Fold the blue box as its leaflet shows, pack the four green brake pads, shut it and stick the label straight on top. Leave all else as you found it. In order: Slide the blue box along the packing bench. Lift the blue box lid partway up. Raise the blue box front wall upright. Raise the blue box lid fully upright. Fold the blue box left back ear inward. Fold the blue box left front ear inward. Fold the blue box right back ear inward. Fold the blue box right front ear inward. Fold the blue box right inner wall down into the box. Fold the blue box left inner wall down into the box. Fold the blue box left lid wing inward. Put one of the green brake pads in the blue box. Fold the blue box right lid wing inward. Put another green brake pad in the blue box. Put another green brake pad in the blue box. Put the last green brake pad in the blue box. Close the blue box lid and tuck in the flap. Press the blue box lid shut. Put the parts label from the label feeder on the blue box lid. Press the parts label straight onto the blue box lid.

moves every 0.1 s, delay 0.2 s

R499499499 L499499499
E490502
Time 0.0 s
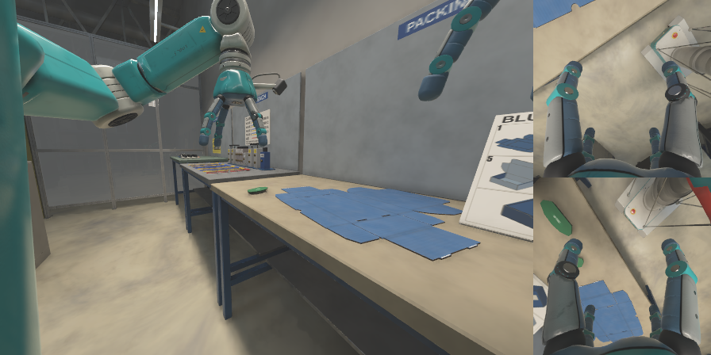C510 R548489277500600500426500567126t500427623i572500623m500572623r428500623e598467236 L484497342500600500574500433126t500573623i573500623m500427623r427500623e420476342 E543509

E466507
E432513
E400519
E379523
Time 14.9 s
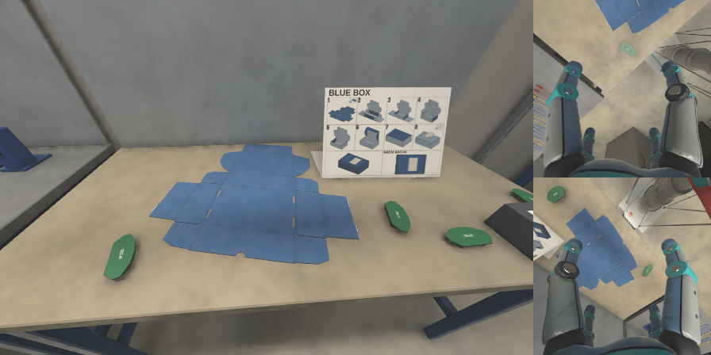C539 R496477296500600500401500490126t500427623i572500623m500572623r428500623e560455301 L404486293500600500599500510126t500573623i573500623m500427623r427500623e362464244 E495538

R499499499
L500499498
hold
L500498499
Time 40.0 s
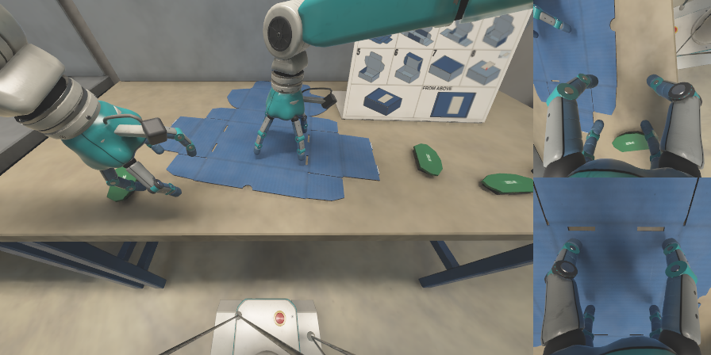C551 R509570338500600500418500443126t500427623i573500623m500573623r428500623e562494293 L456556299523593528557510418088t500551623i551500623m500450623r449500623e379475277 E500550

R499497497 L493497490494486492500
L493497489494486492500
R500498497 L496496491494487491500
L498496493494487490500
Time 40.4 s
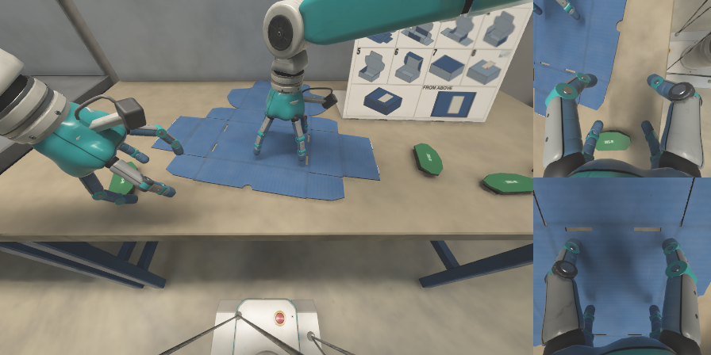C551 R509570337500600500418500443126t500427623i573500623m500573623r428500623e563493294 L454555295530592525573495432089t500552623i552500623m500449623r448500623e373474271 E500550

R500499498 L501497493495487490500
R500500499 L504496493495487490500
R500501499 L505496494495487490500
R500501499 L505496494495487489500
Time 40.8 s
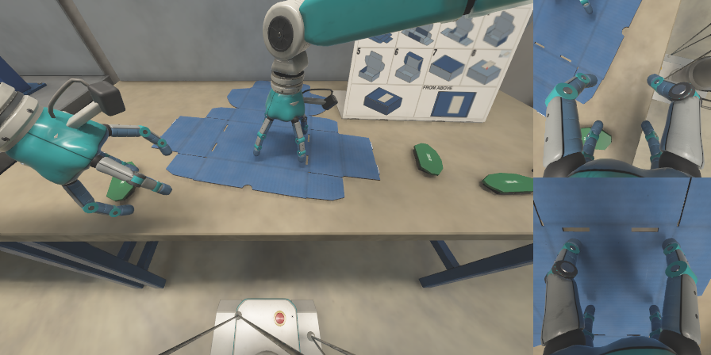C551 R509570336500600500418500443126t500427623i573500623m500573623r428500623e563493294 L453554292538589525583478449090t500552623i552500623m500449623r448500623e368476264 E500550

R499500499 L505496494495487489500
R499500499 L505495494495487490500
R500501500 L505495494495487490500
R501501500 L505496494495487489500
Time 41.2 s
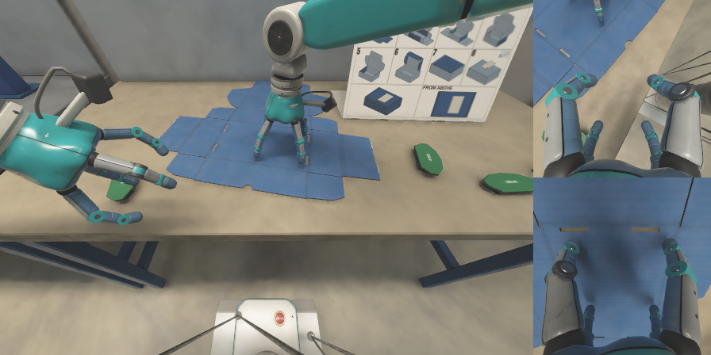C551 R509571336500600500418500443126t500427623i573500623m500573623r428500623e563493294 L456553289548584526587461469090t500552623i552500623m500449623r448500623e365480258 E500550

R500500499 L504496494495487489500
R500500499 L504496493495487490500
R500501499 L505496493495487490500
R500501499 L506496494495487489500
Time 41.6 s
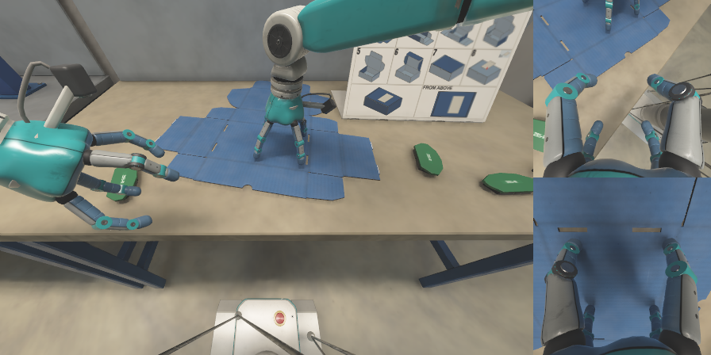C551 R509572336500600500418500443126t500427623i573500623m500573623r428500623e562494293 L458552287555578530583445490090t500552623i552500623m500449623r448500623e363485252 E500550

R500500499 L505496494495487489500
R500500499 L505496493495487490500e498523475
R500500499 L505496494495487490500e500527471
R500501500 L505496494495487489500e502527470
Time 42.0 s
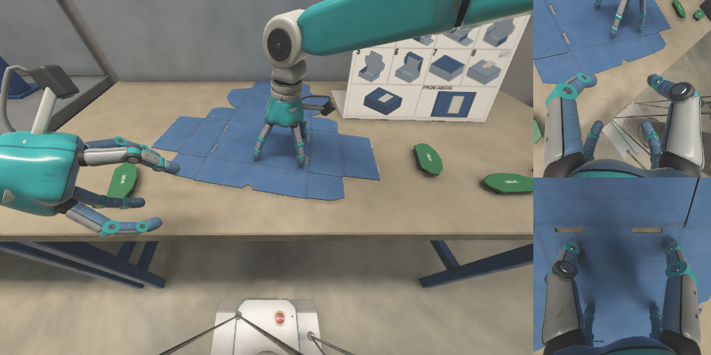C551 R509573336500600500418500443126t500427623i573500623m500573623r428500623e562494293 L460550285560571536573432511090t500552623i552500623m500449623r448500623e362492244 E500550

R500501500 L506496494495487489500e505528468
R500501499t500500501i499500500 L506496494495488490500e508528468
Rm500499500 L503497496497492494500
L501498498
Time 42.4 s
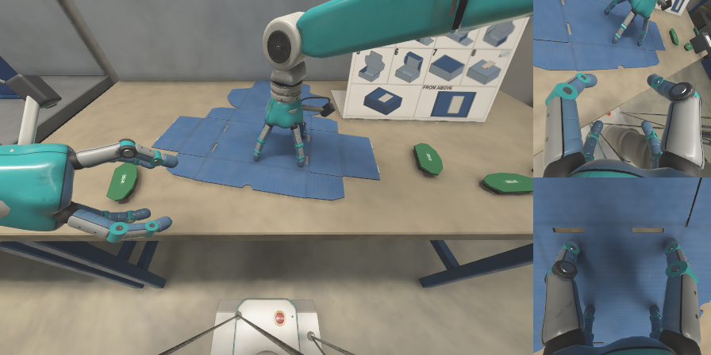C551 R509574336500600500418500443126t500427623i574500623m500573623r428500623e562495293 L463549282564564543557423530090t500552623i552500623m500449623r448500623e363504232 E500550

Ri498500501 L500498500500499499500
Rt500501500
hold
Rr500500501
